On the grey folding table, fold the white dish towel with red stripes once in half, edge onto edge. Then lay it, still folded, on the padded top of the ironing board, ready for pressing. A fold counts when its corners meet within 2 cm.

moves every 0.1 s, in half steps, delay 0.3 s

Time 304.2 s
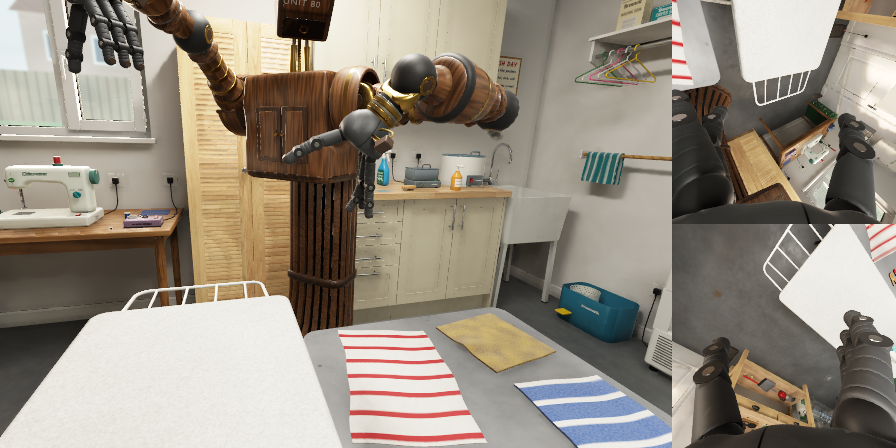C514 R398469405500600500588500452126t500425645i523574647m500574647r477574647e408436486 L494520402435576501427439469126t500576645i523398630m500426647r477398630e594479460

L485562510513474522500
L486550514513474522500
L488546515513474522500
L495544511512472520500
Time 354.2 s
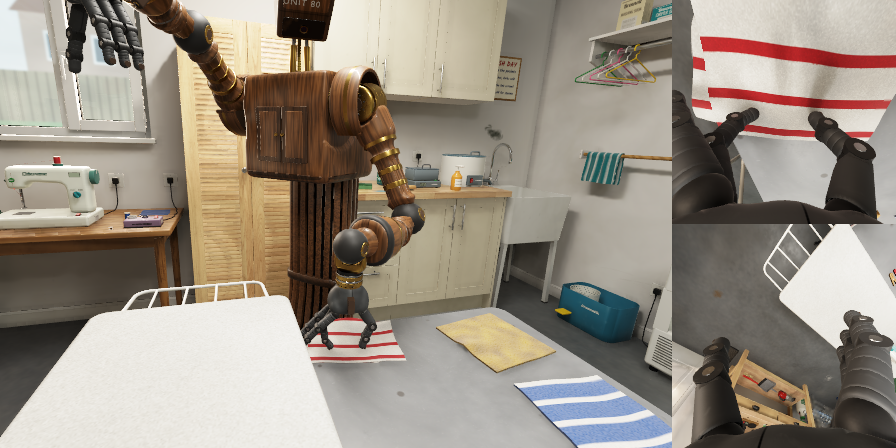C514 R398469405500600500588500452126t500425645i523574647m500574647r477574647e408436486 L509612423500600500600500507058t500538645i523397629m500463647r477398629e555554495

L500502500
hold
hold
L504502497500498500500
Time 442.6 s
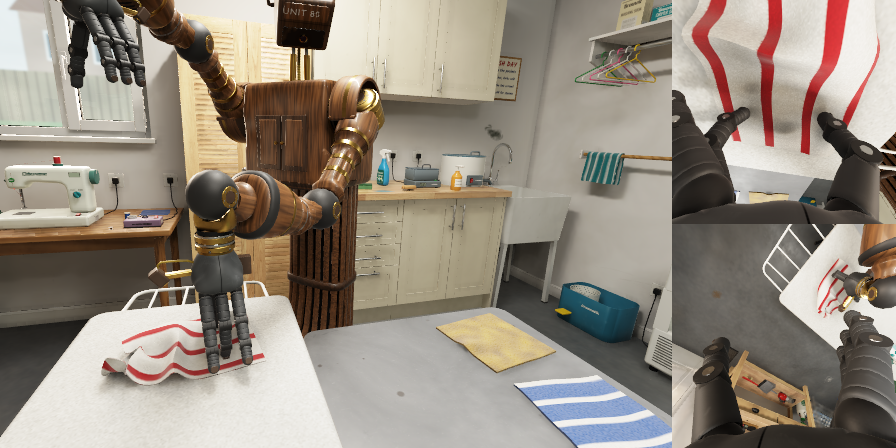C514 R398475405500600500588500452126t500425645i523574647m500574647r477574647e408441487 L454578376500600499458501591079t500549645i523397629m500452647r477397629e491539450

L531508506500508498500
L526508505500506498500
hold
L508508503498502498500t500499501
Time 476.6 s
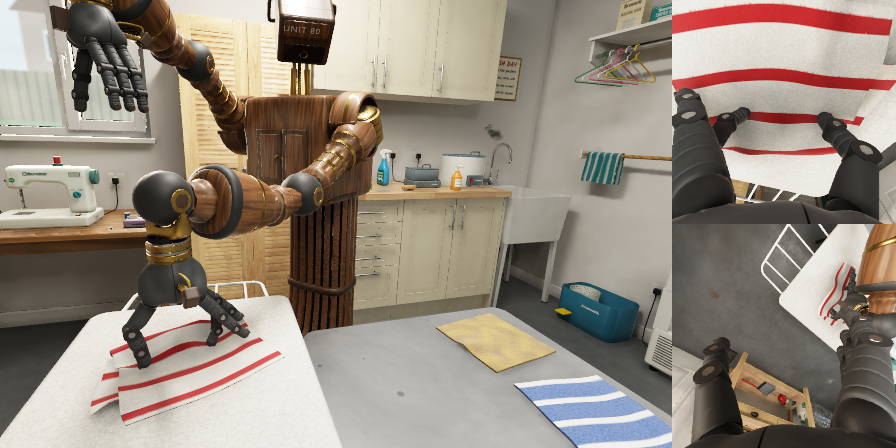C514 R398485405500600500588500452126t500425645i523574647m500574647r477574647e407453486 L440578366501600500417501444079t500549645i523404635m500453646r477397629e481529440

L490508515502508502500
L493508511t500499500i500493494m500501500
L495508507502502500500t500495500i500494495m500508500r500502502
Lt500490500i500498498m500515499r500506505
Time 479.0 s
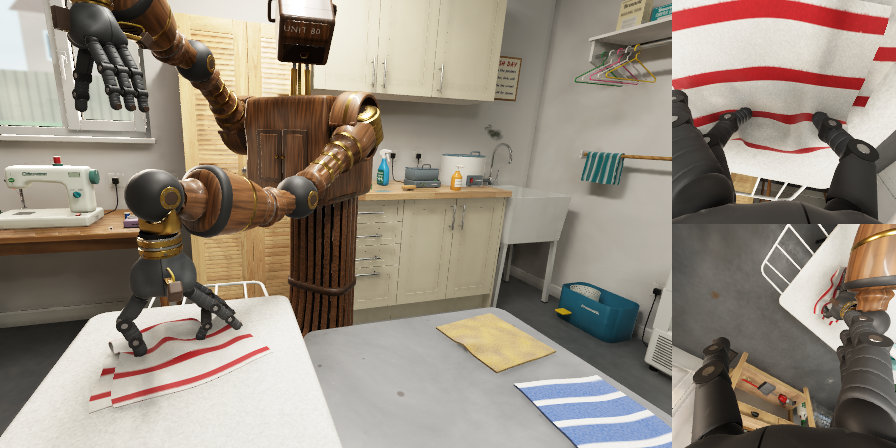C514 R398485405500600500587500452126t500425645i523574647m500574647r477574647e407453486 L434578371501600500414501449074t500545645i523399630m500453647r477398629e477531443

L481508510502498498500t500508499
L479508507502498498500t500504500m500498500
L479508507t500495500i500501501m500507500r500501501
L479506509502498498500t500488500i500504503m500517500r500504504
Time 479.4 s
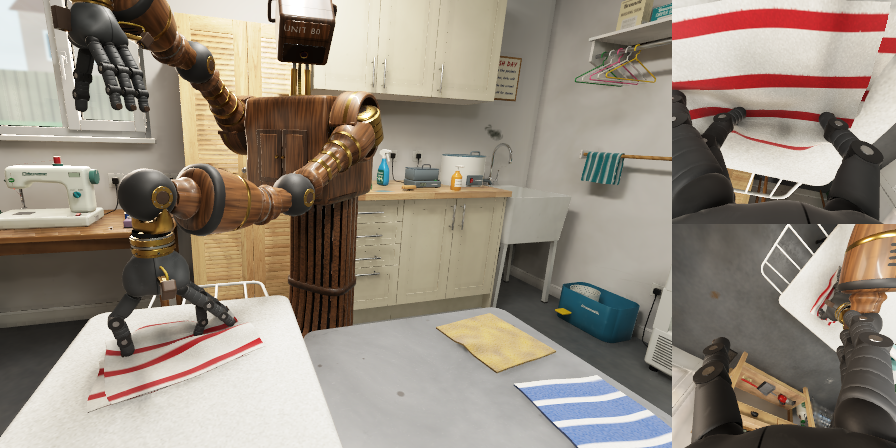C514 R398485405500600500588500452126t500425645i523574647m500574647r477574647e407454486 L431578372501600501415501447087t500552645i523398629m500448647r477397629e475530444

L485508510t500483500i500506505m500526499r500506505
L493508507t500484499i500506505m500521498r500507506
Li500506505m500510499r500506505
Lt500487499i500507505m500505499r500506505
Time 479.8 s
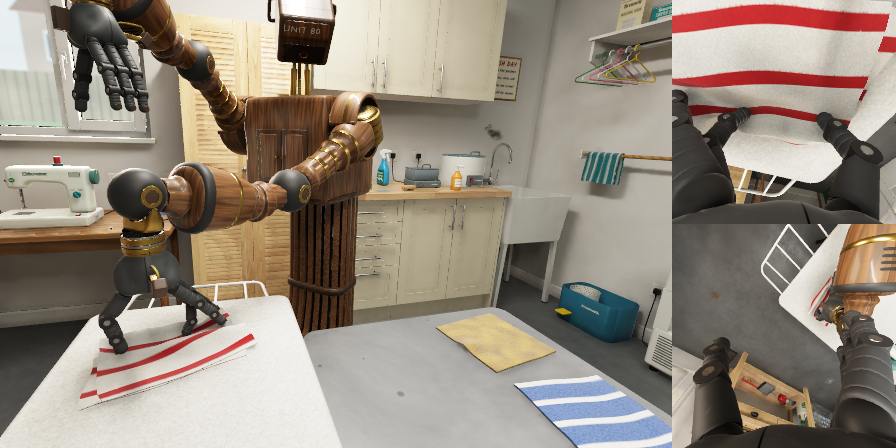C514 R398485405500600500588500452126t500425645i523574647m500574647r477574647e408453486 L427578373501600501416501445072t500547644i523400631m500457647r477399631e473528444

Li500507504m500501500r500506504
Lt500492500i500507504r500503502
Li500505503m500499501
Li500500501m500498501
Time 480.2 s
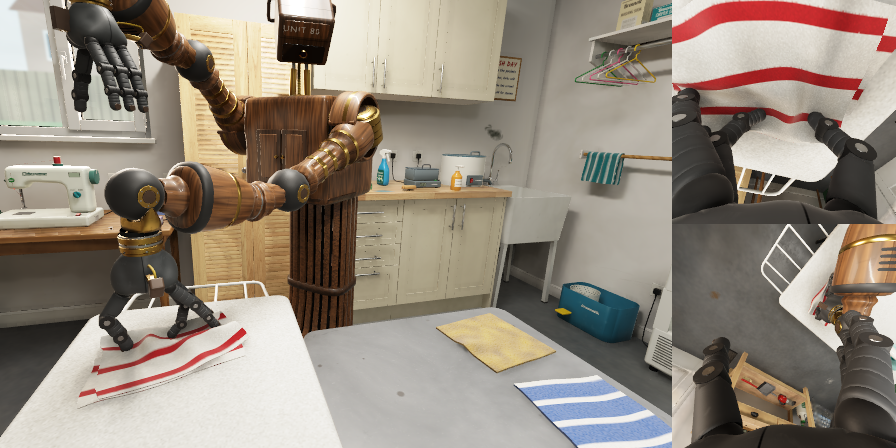C514 R398485405500600500588500452126t500425645i523574647m500574647r477574647e408453486 L426578373500600501416501445047t500536644i523408637m500472645r477407637e473528444

Li500496498r500498498
Li500494496r500497497
Li500494496m500499500r500496497
L506508503i500494496m500498500r500496497
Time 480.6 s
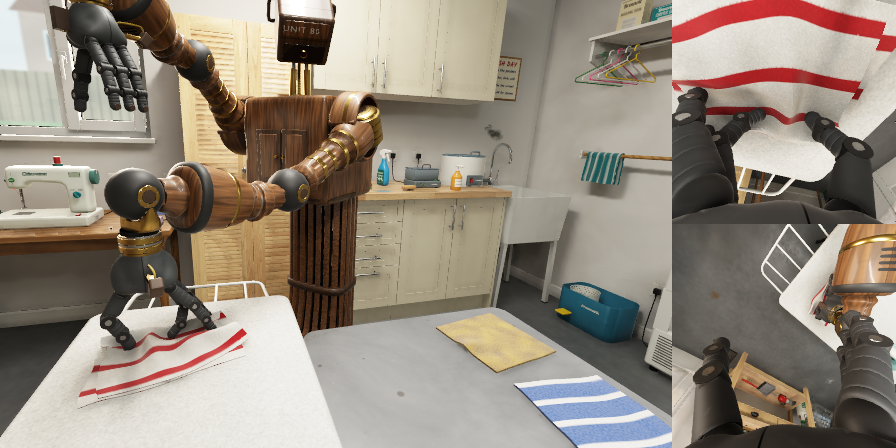C514 R398485405500600500588500452126t500425645i523574647m500574647r477574647e408453486 L426578373500600501416501446045t500533644i523412640m500471646r477409638e473528444

R502500500 Lt500497500i500495497r500496497
R498500498 Li500497497r500497497
Li500498498r500497498
Li500497497
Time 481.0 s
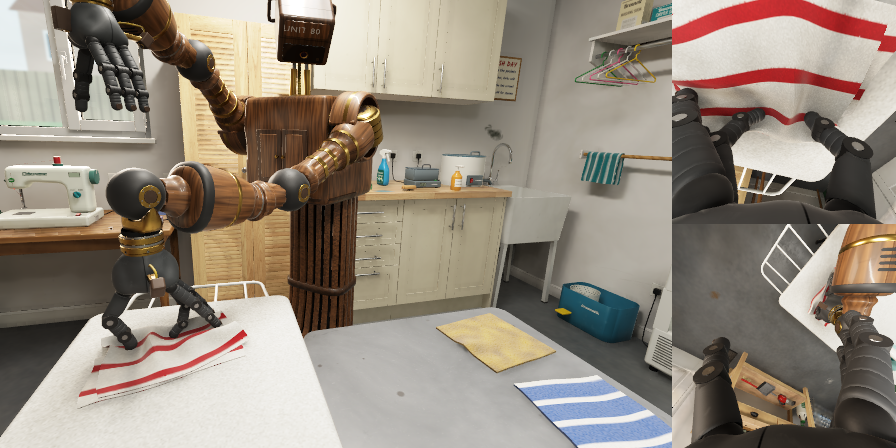C514 R398485405500600500588500452126t500425645i523574647m500574647r477574647e408452486 L426578373500600501416501446046t500533644i523404635m500470646r477405635e473527444

L502506502t500501501m500497501r500498499
L500506500t500510501i500494495m500489501r500498498
L498504500t500518501i500494495m500483501r500497497
L498504500500500498500t500521501i500494495m500482500r500497497
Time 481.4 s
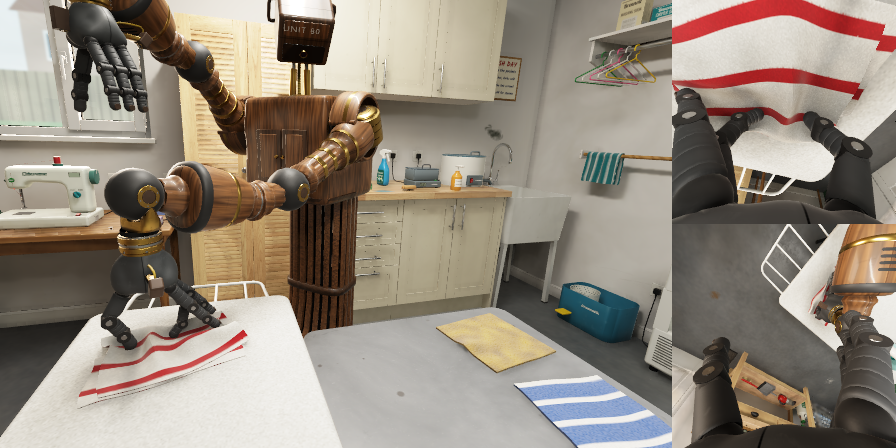C514 R398485405500600500588500452126t500425645i523574647m500574647r477574647e407453486 L426578373500600501416501446046t500532644i523405635m500468646r477401632e473527444

L496504498t500521500m500485499
Lt500518499m500492499
L494504497t500516499m500498500
Lt500513498m500501500
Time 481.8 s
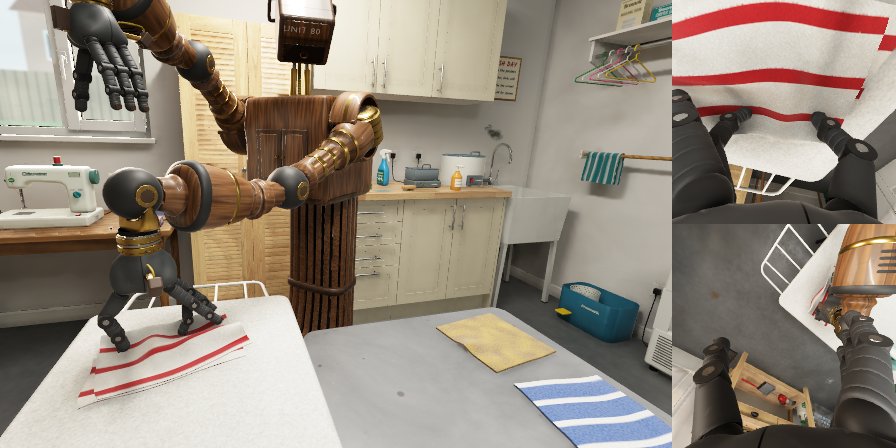C514 R398485405500600500588500452126t500425645i523574647m500574647r477574647e407453486 L426578373501600501416501446074t500543645i523399631m500452647r477398630e472526444

L496502499
Lt500506499
L498498500t500504500
L500496500t500501500
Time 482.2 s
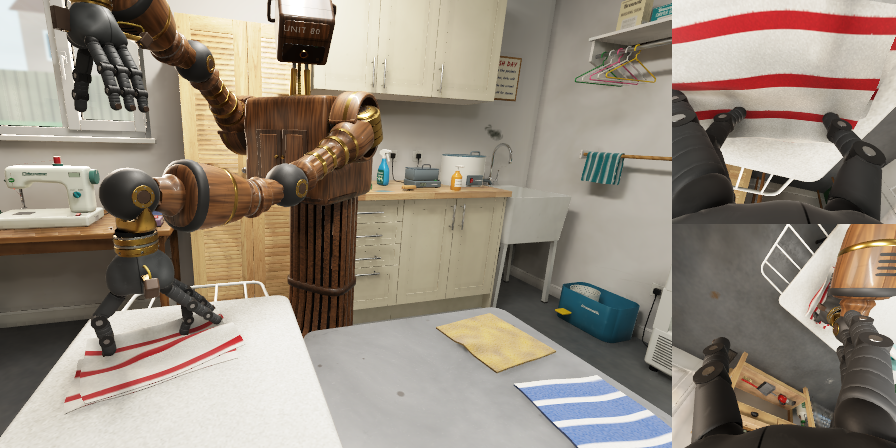C514 R398485405500600500588500452126t500425645i523574647m500574647r477574647e408453486 L425578373501600501416502446091t500557644i523398630m500448647r477398629e472525443

L500490500t500496501m500504500
L500482500t500488501i500502501m500512500r500503503
L502470498t500495501i500500499m500501500r500499500
L504462499t500497500i500499499m500496500
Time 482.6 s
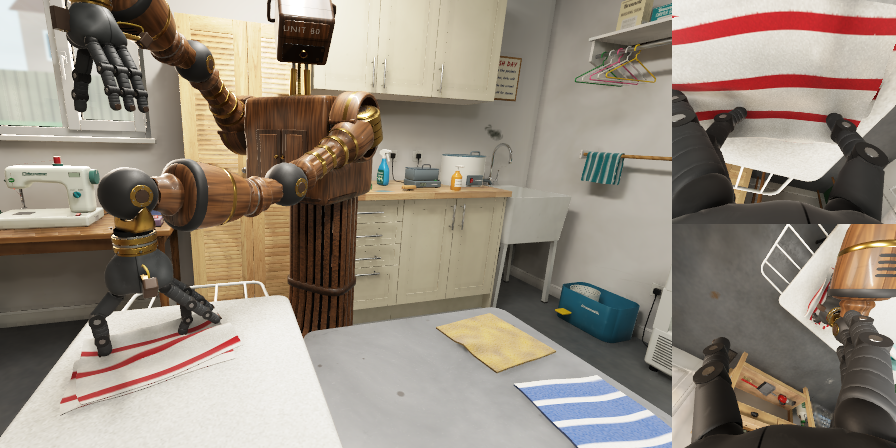C514 R398485405500600500588500452126t500425645i523574647m500574647r477574647e408453486 L424578373501600501416502446094t500560644i523398629m500449646r477398629e472524443

L510456497500502500500r500499499
L519452496500506500500t500499500
L527452493
R502498502 L535456490500502500500r500498498
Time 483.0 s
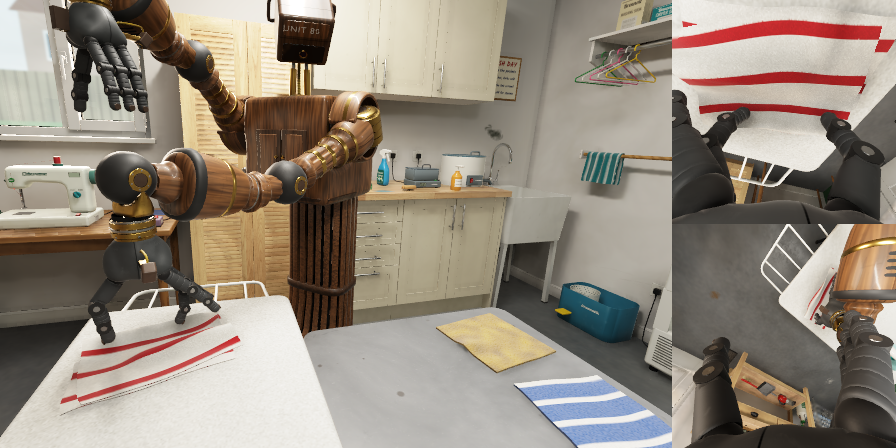C514 R398485405500600500588500452126t500425645i523574647m500574647r477574647e408453486 L425571372501600501416502446085t500554645i523398629m500451647r477398630e471523442

L536466488
R500500498 L528478489
L515488494
hold
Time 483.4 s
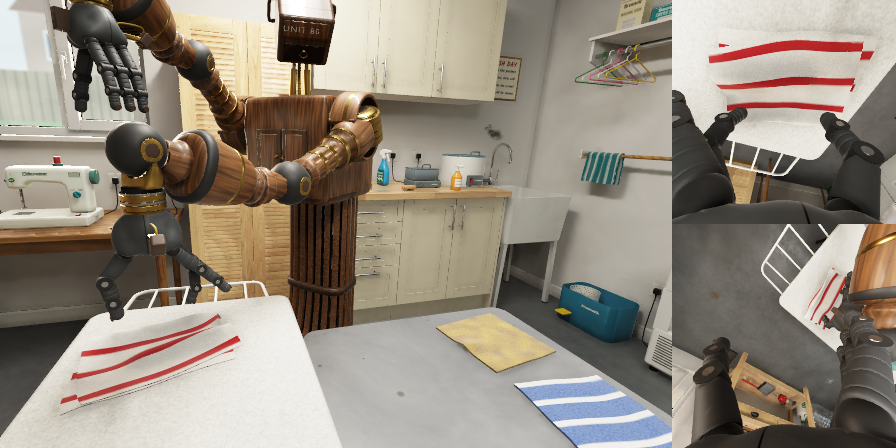C514 R398485405500600500588500452126t500425645i523574647m500574647r477574647e408453487 L431561371501600501414501448086t500553645i523397629m500449647r477399631e474523441

hold
R502498502
R500498502 Lt500502500m500498500
L502506498498498498500t500510500m500490500
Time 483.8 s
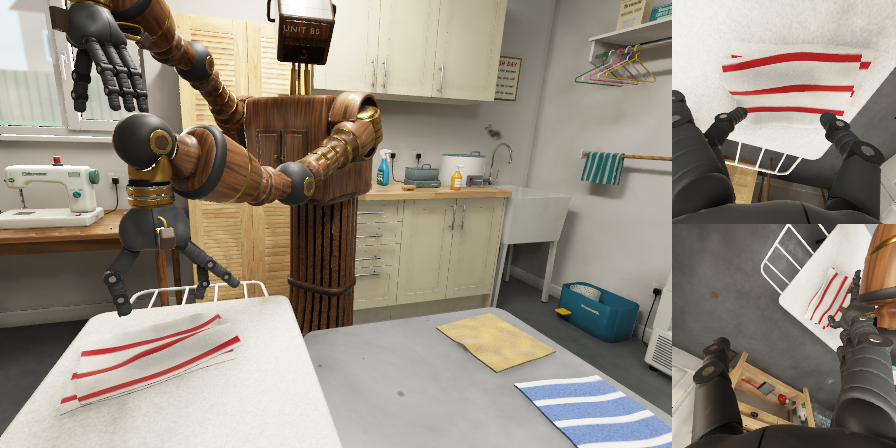C514 R398486405500600500588500452126t500425645i523574647m500574647r477574647e407453486 L434559369501600501415502448086t500553645i523397629m500449647r477399631e476523440

L505516493495496495500t500518500m500482500
L507522491493494495500t500515501m500483500
L509522489492494497500t500509500
R502500500 L510520487492494497500t500505500
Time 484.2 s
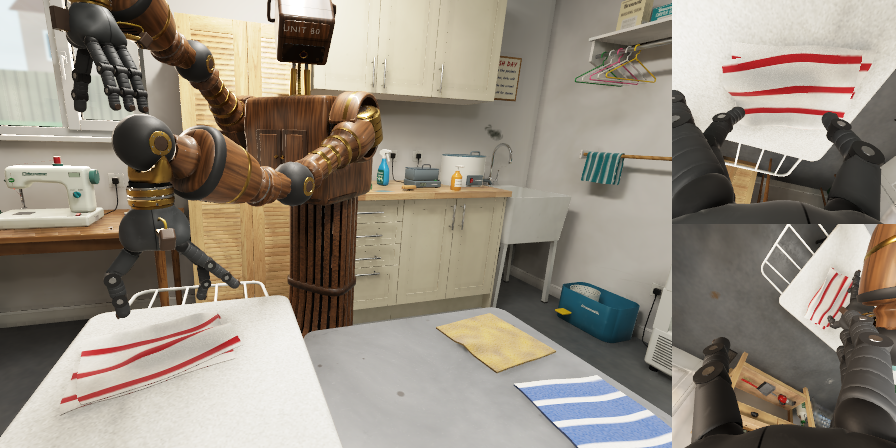C514 R398485405500600500588500452126t500425645i523574647m500574647r477574647e407453486 L434560369502600500415502447097t500558645i523397629m500443647r477399631e476523440

L509522489493494495500
L507522489493494495500
L507522491493494495500
L507522491492496497500
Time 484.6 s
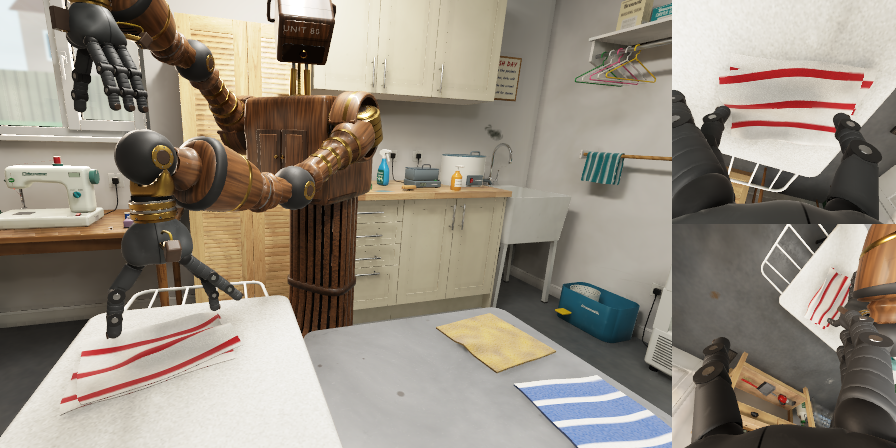C514 R398486405500600500588500452126t500425645i523574647m500574647r477574647e408452486 L436565366506600495418502443123t500570645i523397629m500429647r477399631e476526441

L507524491
L507524491498498500500
L507524491
L507522493
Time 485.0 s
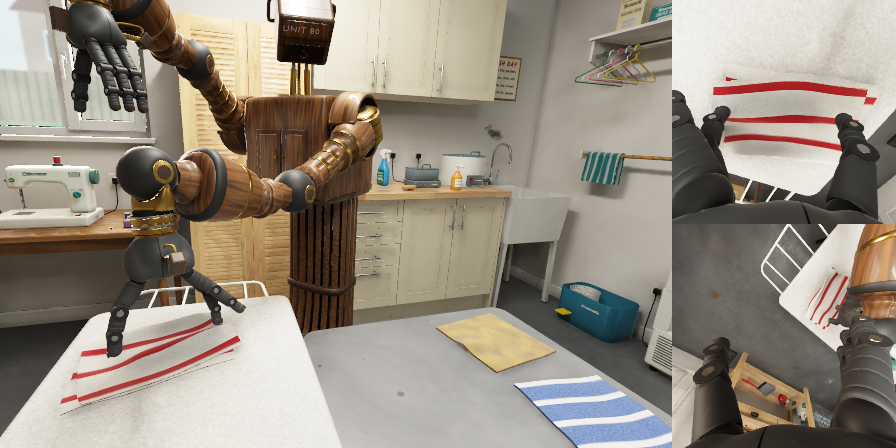C514 R398486405500600500588500452126t500425645i523574647m500574647r477574647e408453486 L438570364509599490420501441125t500572645i523397629m500429647r477399631e476528442

R500498502 L505520493
R496500501 L501516496
L498506498
hold
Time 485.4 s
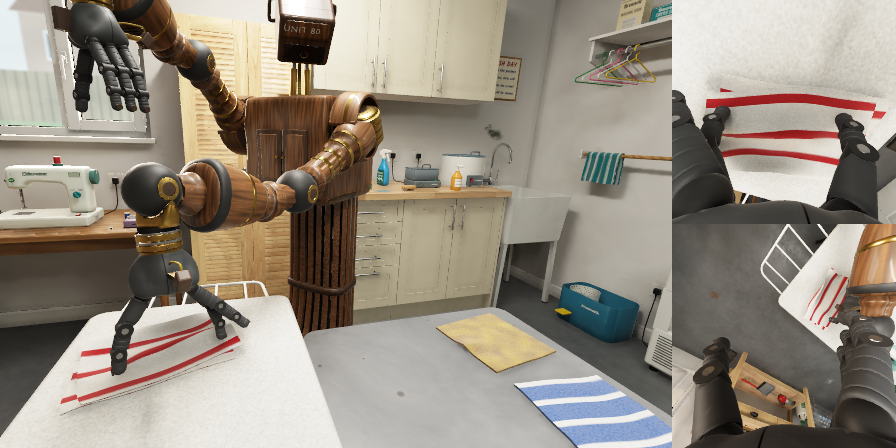C514 R398485405500600500588500452126t500425645i523574647m500574647r477574647e408452486 L440575362509599490420501440125t500572645i523397629m500429647r477399631e478528441

hold
hold
R504498501
hold
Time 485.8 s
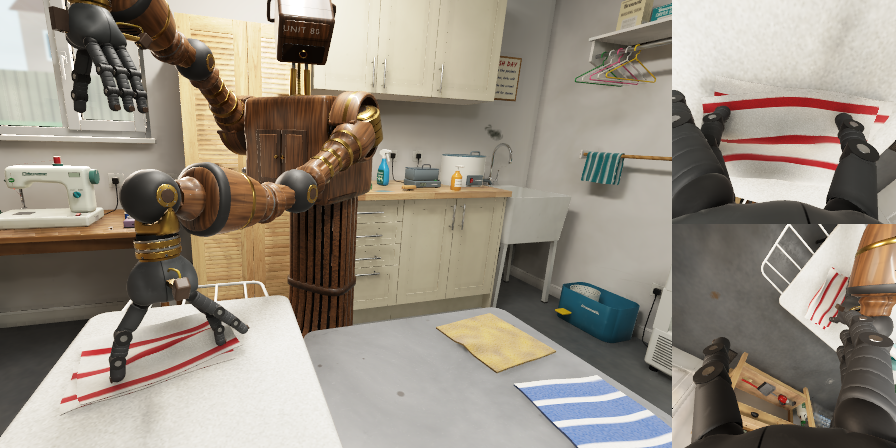C514 R398486405500600500588500452126t500425645i523574647m500574647r477574647e408452487 L440577361509599490420501440125t500572645i523397629m500429647r477399631e478527441

L502500500
R500500500 L502502500
L502504500
L500506500
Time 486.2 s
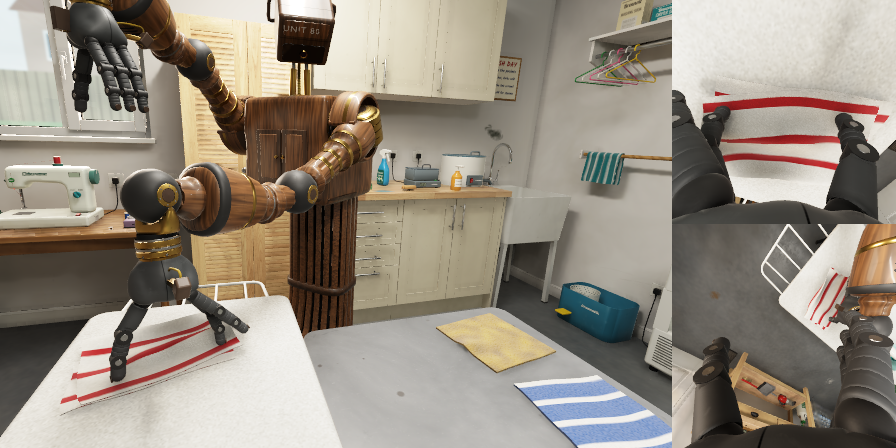C514 R398485405500600500588500452126t500425645i523574647m500574647r477574647e408452487 L440577361509599490420501440125t500572645i523397629m500429647r477399631e478528441

L500506500
L502506500
hold
hold
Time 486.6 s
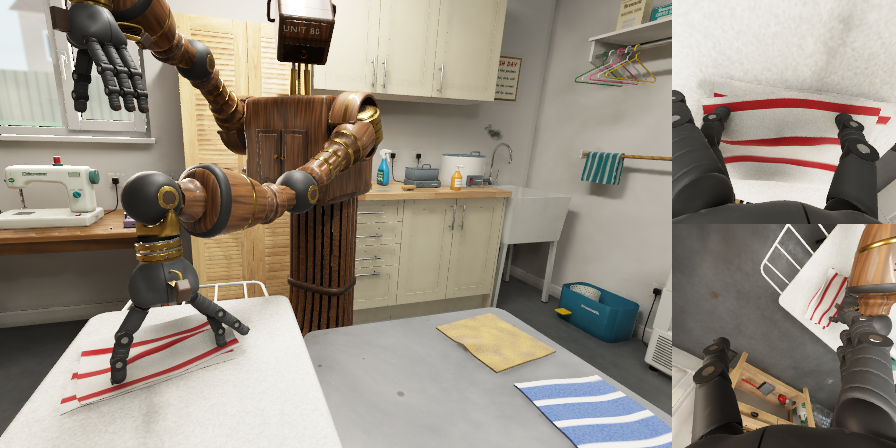C514 R398486405500600500588500452126t500425645i523574647m500574647r477574647e408452486 L440578361509599489420501440125t500572645i523397629m500429647r477399631e478528441

Lt500500499m500501500
hold
L499506496498504498500
L498504488497510496500
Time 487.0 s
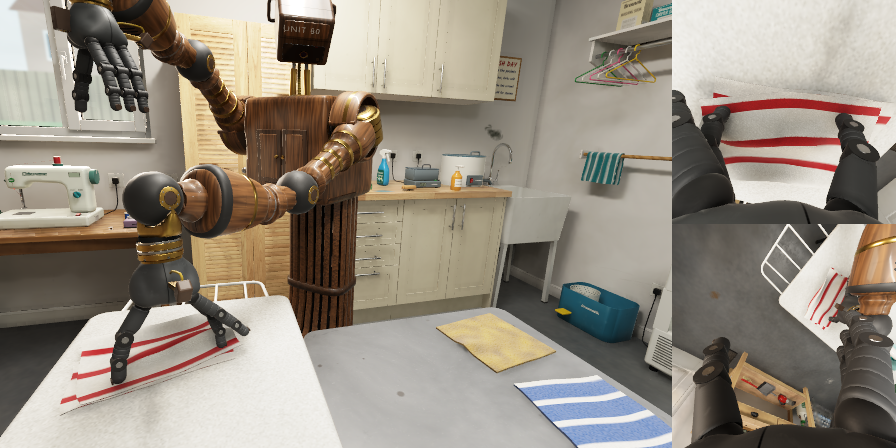C514 R398486405500600500588500452126t500425645i523574647m500574647r477574647e408452486 L440578361508599489420500440125t500572645i523397629m500429647r477399631e478528441

L496504485497512496500t500501500
R500498500 L494504485497514496500m500502501
R501502496 L496504483495514495500
L496504481495514495500m500502501
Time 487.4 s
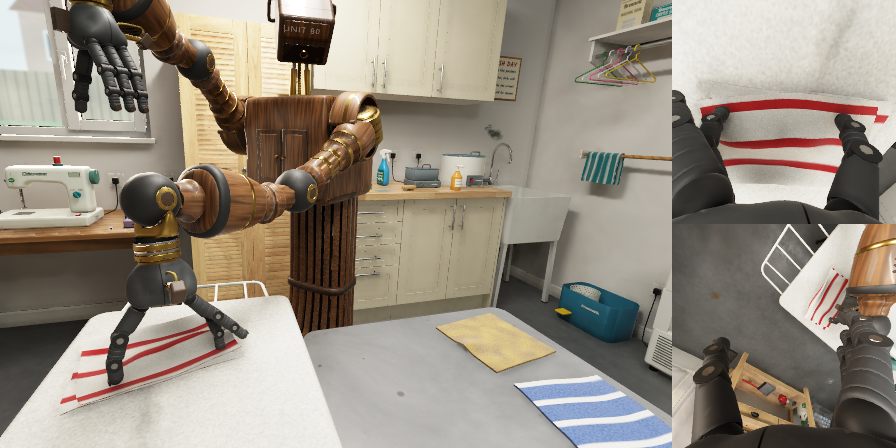C514 R398485405500600500587500452126t500425645i523574647m500574647r477574647e408452487 L439578360509599487417500444125t500571645i523397629m500428646r477399631e477527441

R500500498 L496504481496514498500
L496504483497514496500t500502501
L497504490497510496500
hold
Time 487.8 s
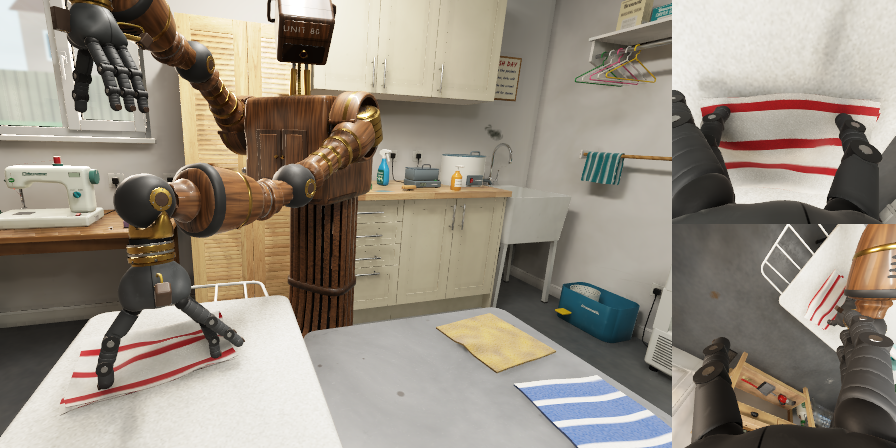C514 R398485405500600500588500452126t500425645i523574647m500574647r477574647e408453486 L438578356510598482412501453125t500572645i523397629m500429647r477399631e476524440

L498506500m500500499
Lt500499500m500502501r500499499
Lt500495502i500503503m500509503r500501500
Lt500490503i500506505m500516504r500504503
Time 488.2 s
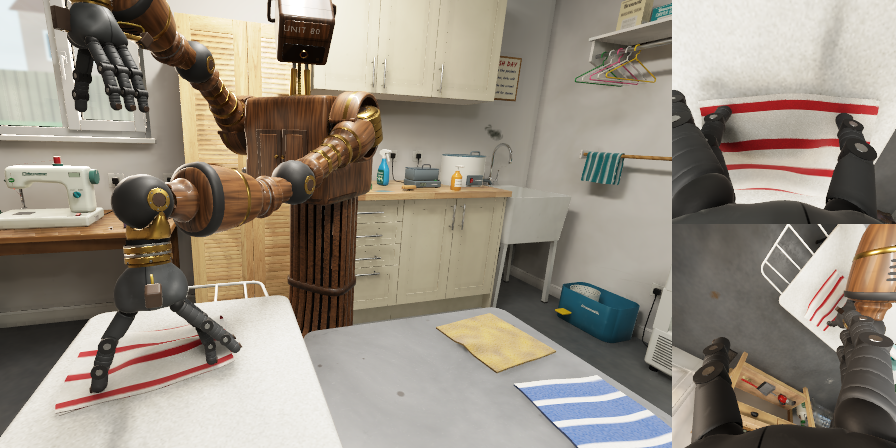C514 R398485405500600500588500452126t500425645i523574647m500574647r477574647e407453486 L438578354510597480409501458125t500573646i523397629m500430647r477399631e476522439

Li500506505r500506505
Li500506505m500512502r500505504
Lt500494501i500506505m500506501r500504503
Lt500497500i500506505m500501500
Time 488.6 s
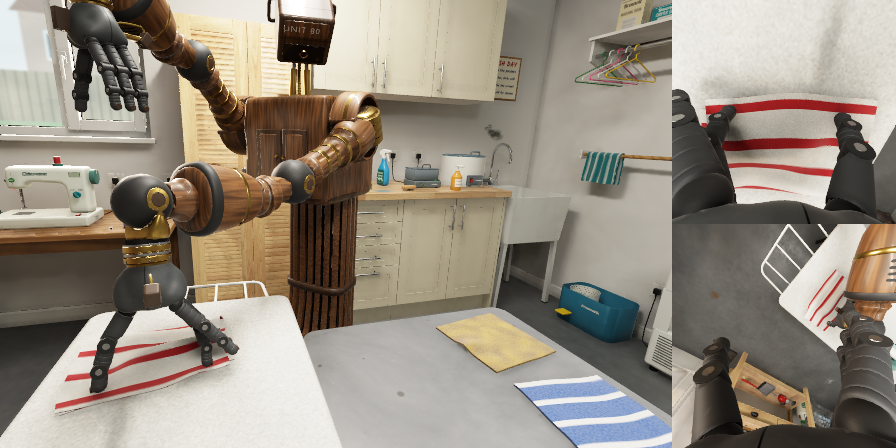C514 R398485405500600500588500452126t500425645i523574647m500574647r477574647e408453486 L438578354510597479409500458115t500570646i523401632m500437649r477405635e476522439

hold
L502508502i500501501m500499499r500499499
Lt500497500i500498498m500498499r500497498
L503508504t500498499i500496497m500497498r500495496
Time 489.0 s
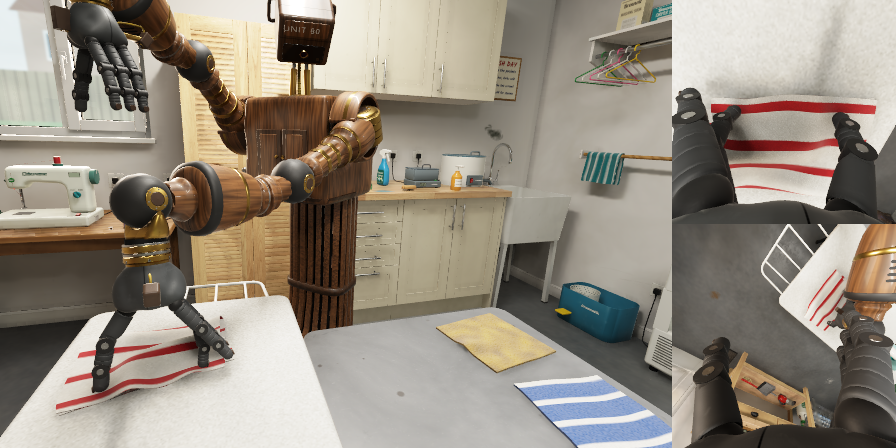C514 R398485405500600500588500452126t500425645i523574647m500574647r477574647e408453486 L438578354510597479409501458111t500569646i523408638m500441649r477409639e476522439

L507506509504494501500i500495496r500494495
L510506513504490501500i500493495r500494495
R502498502 L512506516504490501500t500496500i500494495m500499499r500494495
L510506513502492500500i500495496r500493494
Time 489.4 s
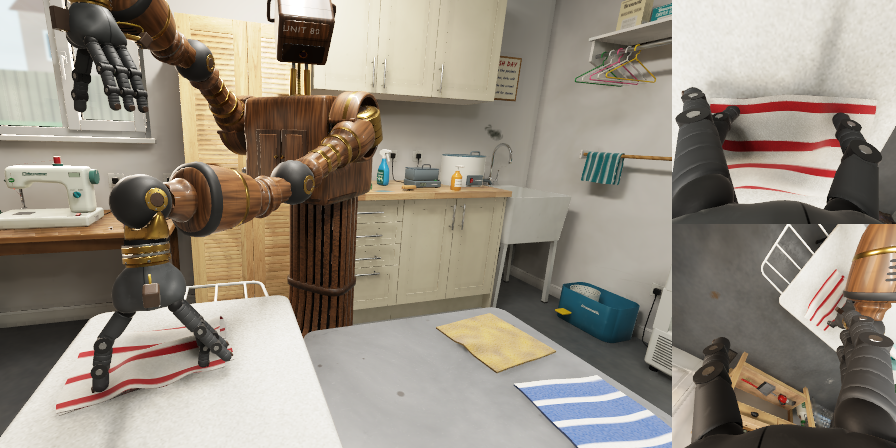C514 R398485405500600500588500452126t500425645i523574647m500574647r477574647e408452486 L438578354510597480410501457112t500569645i523408638m500439648r477408638e476522439

L503506506i500496497
L500506502502498498500t500497501i500499499r500494495
R498500500 Lt500497501i500499499m500501500r500494495
Lm500501500
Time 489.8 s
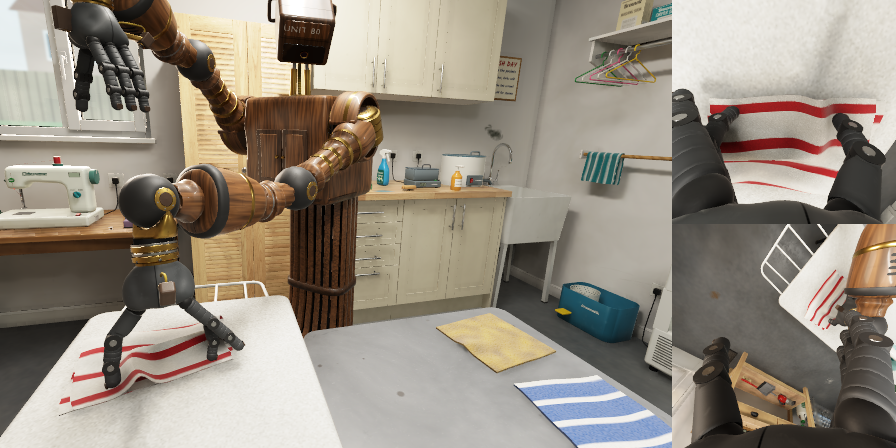C514 R398485405500600500588500452126t500425645i523574647m500574647r477574647e408452486 L440578356510598482413500451111t500568644i523401633m500440647r477406636e477526441

L502506502i500497497r500495496
hold
R502500498 L504504502
L504502502t500498500
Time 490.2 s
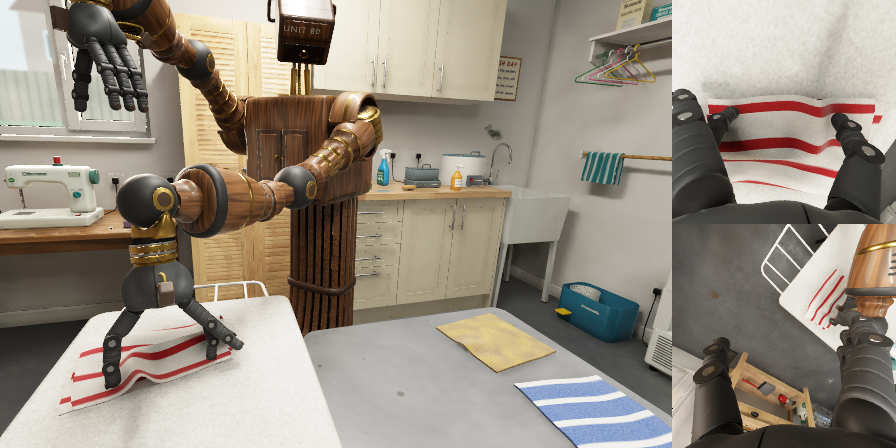C514 R398485405500600500588500452126t500425645i523574647m500574647r477574647e408452486 L439578356511598482413501451110t500567645i523402634m500439647r477403634e477525440

L502498500500498500500
L502492500i500495496
L502484502t500498500
R500498502 L500472500t500501500m500496500r500498498
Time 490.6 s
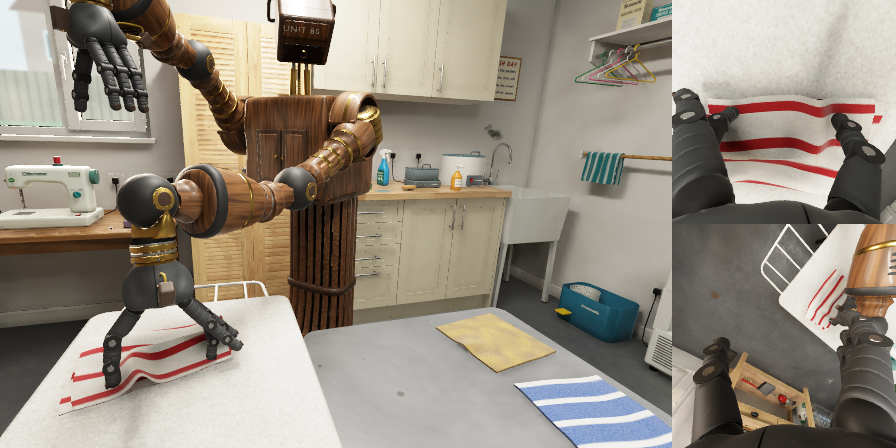C514 R398485405500600500588500452126t500425645i523574647m500574647r477574647e408453486 L439578356511598482413500451110t500566645i523404635m500439647r477399631e477526440

L499462504t500505501i500496497m500490500
L499460508m500491500
L499476508t500504500
Lt500503500i500498498r500497497
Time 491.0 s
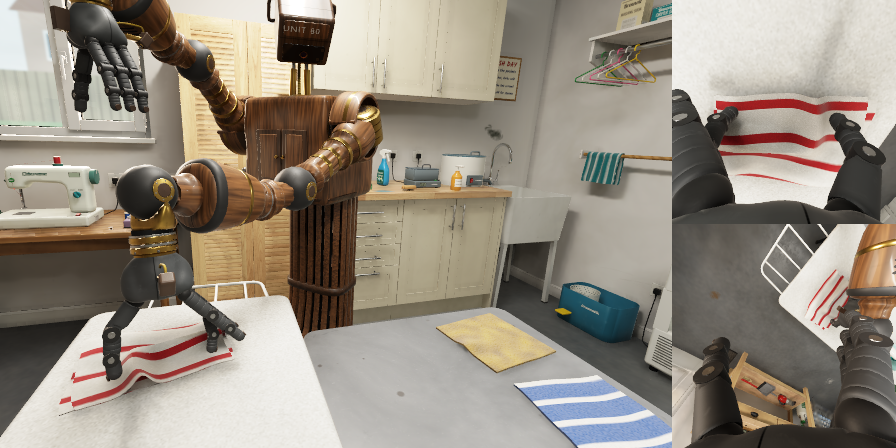C514 R398485405500600500588500452126t500425645i523574647m500574647r477574647e408453486 L440574356511598482413500450111t500565645i523399631m500437647r477399631e477526440

L500500500
Lt500502500
hold
R501498504
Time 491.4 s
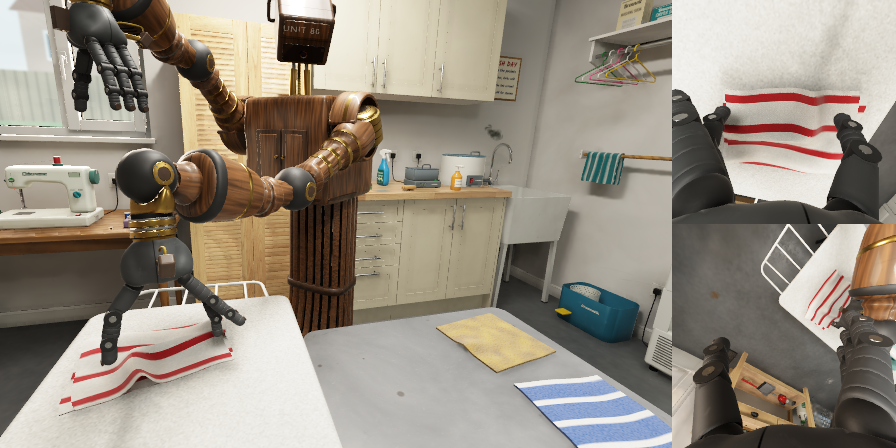C514 R398485405500600500588500452126t500425645i523574647m500574647r477574647e408452486 L439569358511598482413500450124t500571645i523399631m500429647r477399631e477526441

L500498502
R502500498 L502500500
hold
R500500498
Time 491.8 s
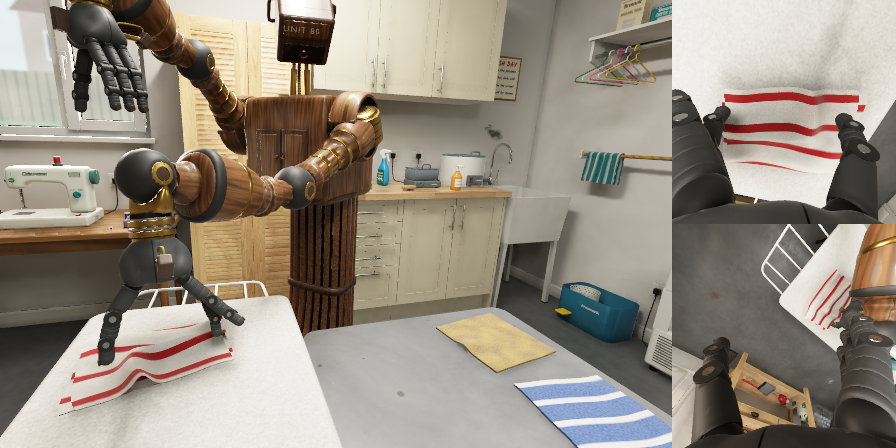C514 R398485406500600500588500452126t500425645i523574647m500574647r477574647e408452487 L439569358511598482413500450125t500572645i523399631m500429647r477399631e476526441

hold
hold
R499498504
hold
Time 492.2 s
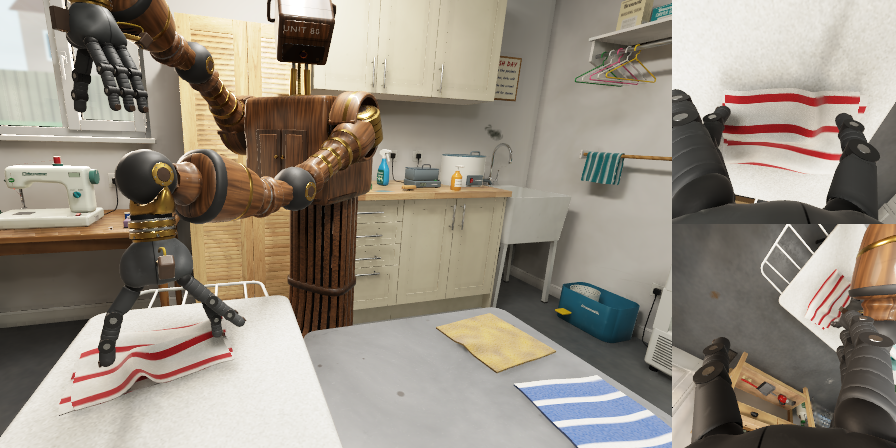C514 R398486405500600500588500452126t500425645i523574647m500574647r477574647e407454486 L439570357511598482413500450125t500572645i523399631m500429647r477399631e477526441

hold
hold
L495508495497508496500
L489516493493516489500
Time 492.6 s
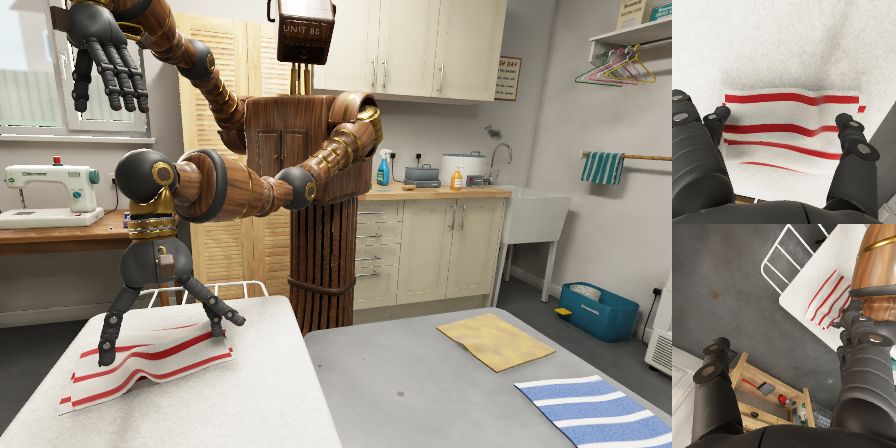C514 R398486405500600500588500452126t500425645i523574647m500574647r477574647e408452486 L439569358511598482413500450125t500572645i523399631m500429647r477399631e476526441

L487518492494520487500
L487518492493520489500
L493518495495512493500
L498516498
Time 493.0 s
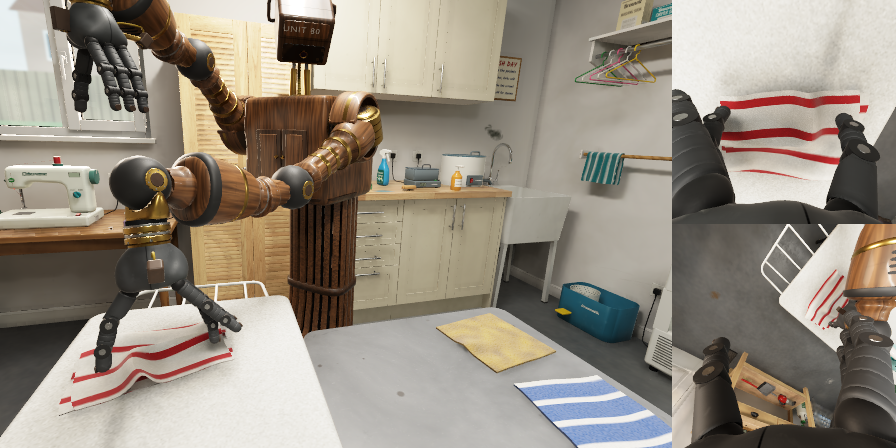C514 R398486405500600500588500452126t500425645i523574647m500574647r477574647e408452487 L438572356514597479410504457125t500572645i523399631m500429647r477399631e475525441

L500510500
hold
hold
hold
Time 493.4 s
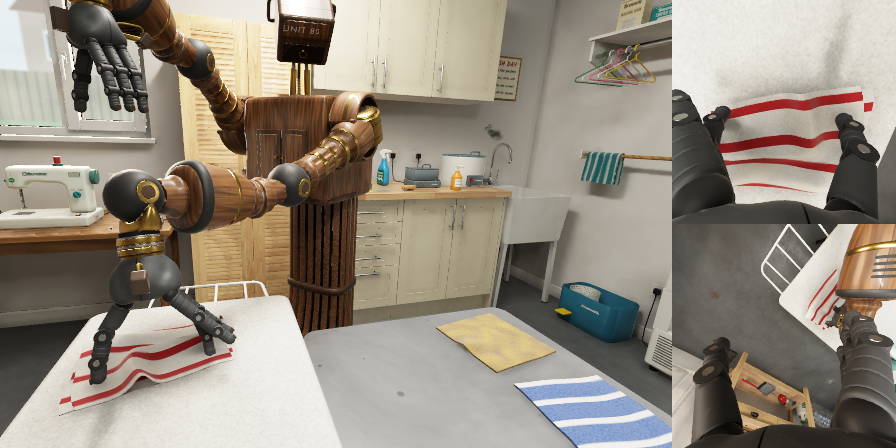C514 R398486405500600500588500452126t500425645i523574647m500574647r477574647e408452487 L437576355517595475407507464125t500572645i523399631m500429647r477399631e473524442

hold
L500504500
hold
hold
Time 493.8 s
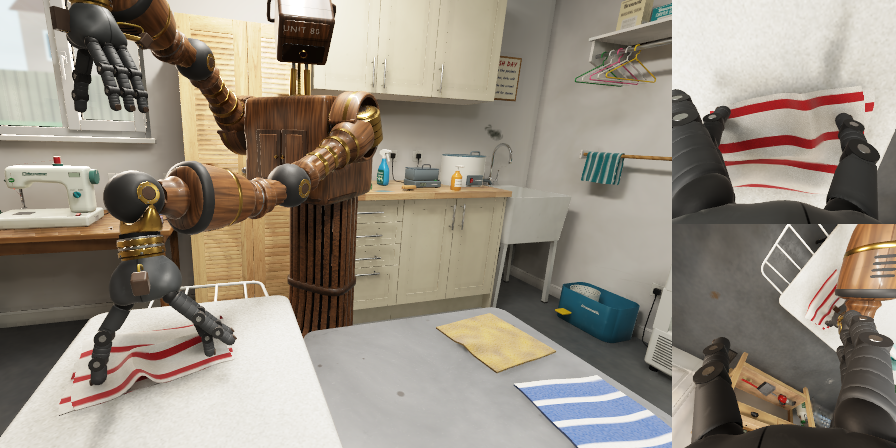C514 R398486405500600500588500452126t500425645i523574647m500574647r477574647e408452487 L437576355517595475407507463125t500572645i523399631m500429647r477399631e473524442

L496500499
L490502497
L486502496
L486502496
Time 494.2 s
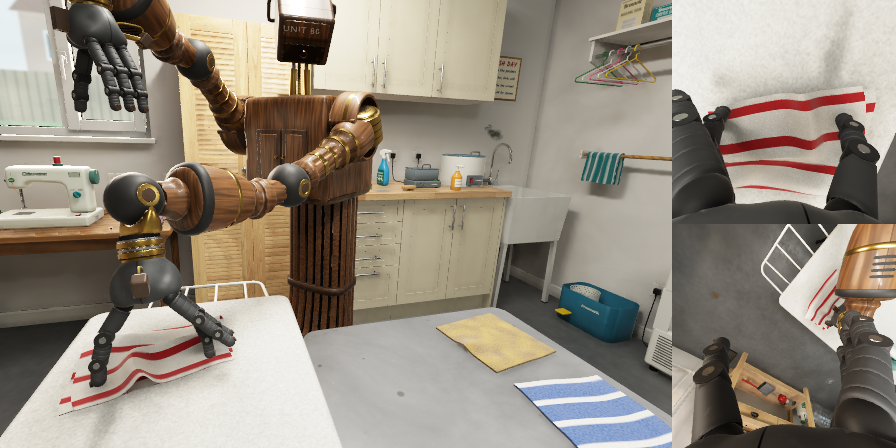C514 R398486405500600500588500452126t500425645i523574647m500574647r477574647e408452487 L436577355517595475407507463125t500572645i523399631m500429647r477399631e473524442

L488502498
Lt500501499
L498502502
hold
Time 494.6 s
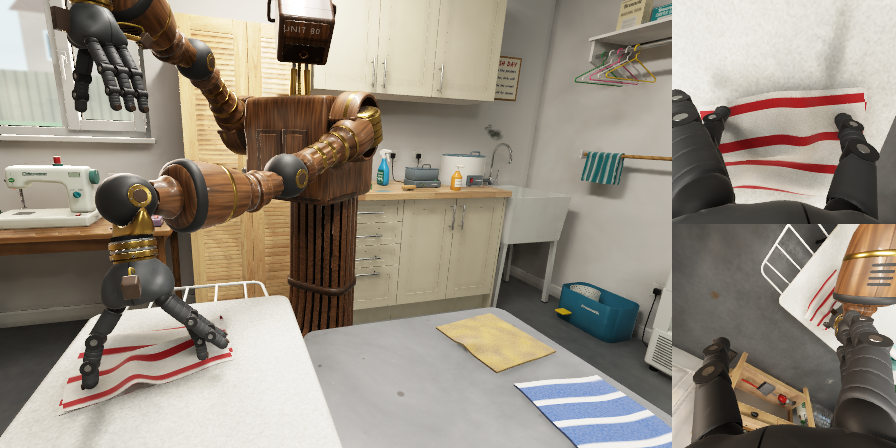C514 R398485405500600500588500452126t500425645i523574647m500574647r477574647e408452487 L434577354516595475407506463125t500571645i523399631m500429647r477399631e472519440

L502500502t500501500
L498500500
hold
hold
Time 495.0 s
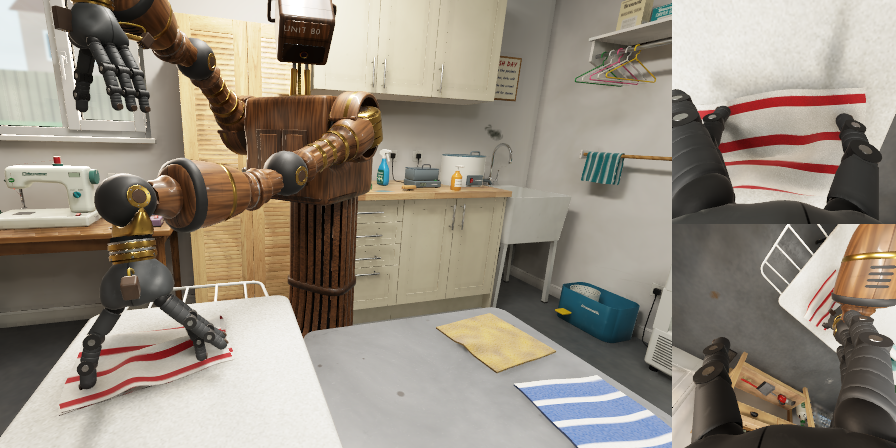C514 R398485405500600500588500452126t500425645i523574647m500574647r477574647e408451487 L434577354516595475407506463126t500573644i523399631m500429647r477399631e472518440

hold
hold
hold
L502484502
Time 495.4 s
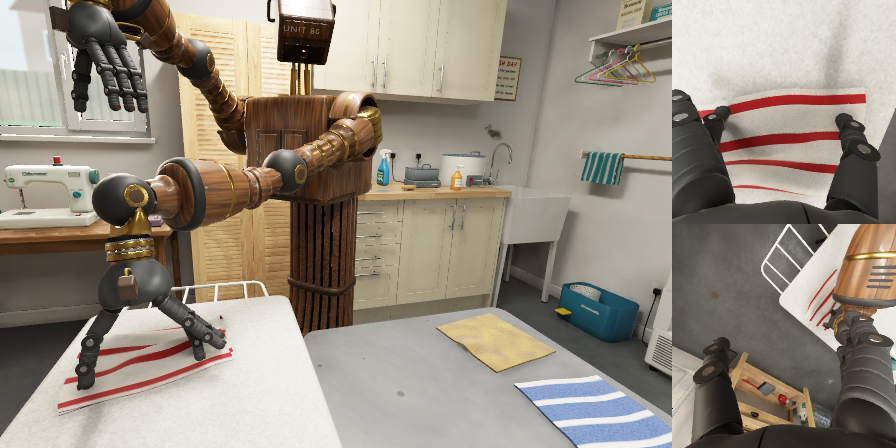C514 R398486405500600500588500452126t500425645i523574647m500574647r477574647e408452487 L433577354516595475407506463125t500572645i523399631m500429647r477399631e471517440

L503466504502502500500
L509456511504500502500
L514456520507498505500
L517460526511500507500t500499500
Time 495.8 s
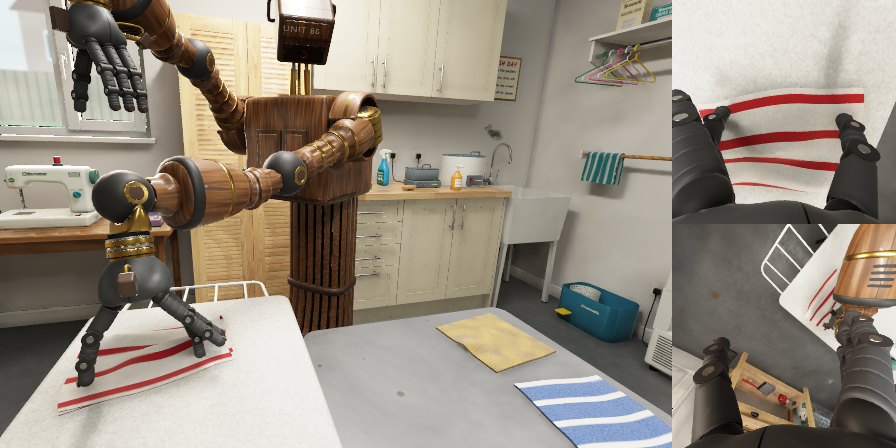C514 R398486405500600500588500452126t500425645i523574647m500574647r477574647e408452487 L433575354516595475407506464126t500573645i523399631m500429647r477399631e471517440

L520464531511500507500
L522468533511498507500
L522468533513498510500
L520468531513498510500
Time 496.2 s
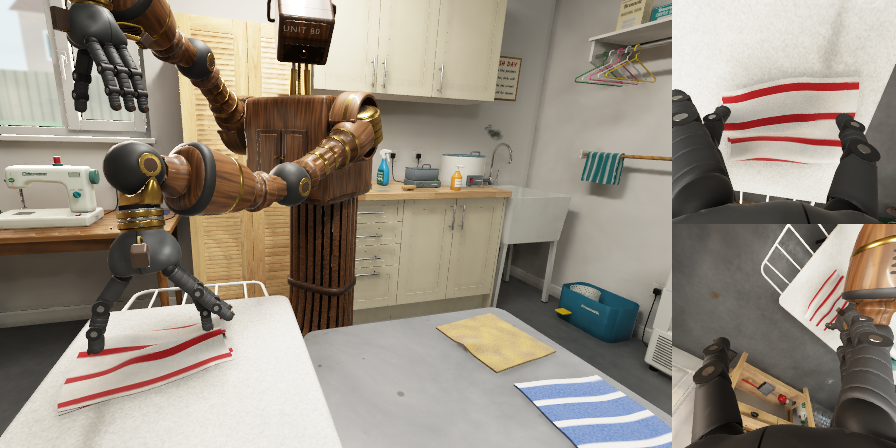C514 R398485405500600500588500452126t500425645i523574647m500574647r477574647e408452487 L436566359512597481407504464125t500572645i523399631m500429647r477399631e474524441

L517474526511498507500
L510484515
hold
L500500502
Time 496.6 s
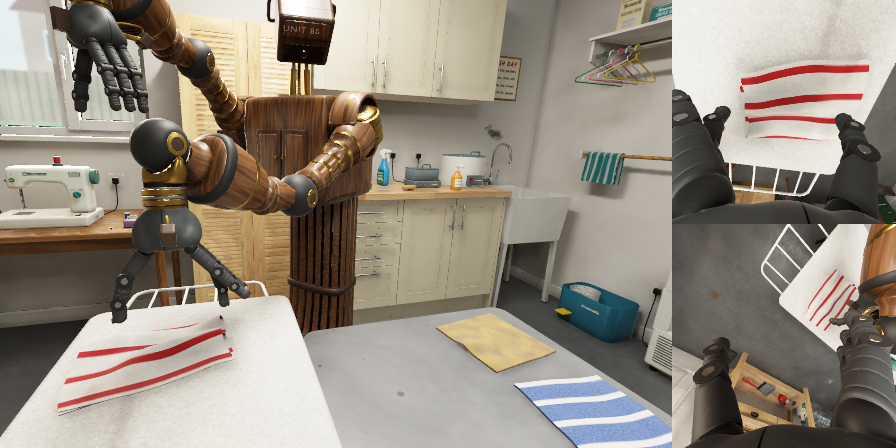C514 R398486405500600500588500452126t500425645i523574647m500574647r477574647e408452487 L440559366505599489407500463125t500572645i523399631m500429647r477399631e477530442

R500498502
L500498502
L502498500
R502500498
